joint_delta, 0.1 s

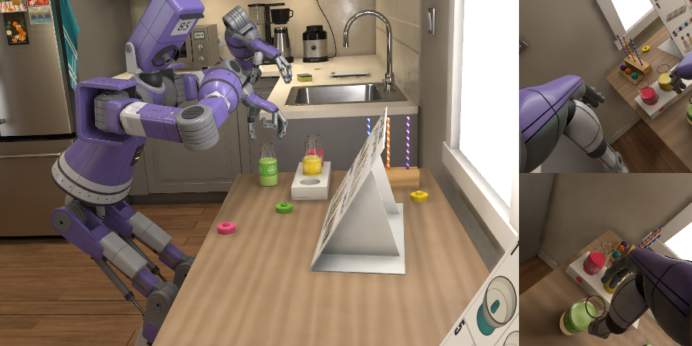R joints 118 24 -68 122 -121 99 -112, 466 26 156, 1 0 -100, 94 34 1, 62, tips 15 8 125, 24 85 126, 7 85 125, -10 40 66. L joints 126 55 -42 125 84 -116 60, 434 210 296, 0 0 -100, -100 0 0, 96, tips 15 12 123, 21 -106 124, 4 -106 125, -13 -107 122. Torso joints 308. Base. Camera 953 -1633 548, -29 92 -28, 96 28 -6

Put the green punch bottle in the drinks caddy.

R478508480510472484505501t500500500i500500500m500500500r500500500
